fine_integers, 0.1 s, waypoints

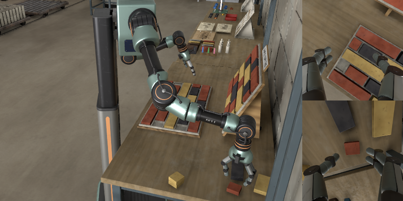R 414 -619 932, 0 0 -100, 79 -62 -1, 65, tips 0 -42 145, 12 41 146, -12 41 146. L 400 290 1010, 39 14 -91, 16 -98 -8, 102, tips 0 60 146, 12 -59 147, -12 -59 147. Base. Camera -1 -1538 1791, 7 87 -48, 100 -8 0
41410,-61945,93196,-28193,-13732,31,6511,0,-4167,14482,1151,4058,14640,-1152,4051,14625,39982,28954,101002,-29552,-2072,-6265,10172,0,5978,14575,1151,-5926,14669,-1152,-5882,14670,0,0,0

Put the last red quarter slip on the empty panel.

41285,-61818,91746,-28232,-13678,41,6558,0,-4188,14483,1151,4091,14642,-1152,4084,14627,40001,29025,100970,-29521,-2053,-6166,10198,0,5930,14545,1152,-5893,14674,-1151,-5944,14718,-3,0,-3
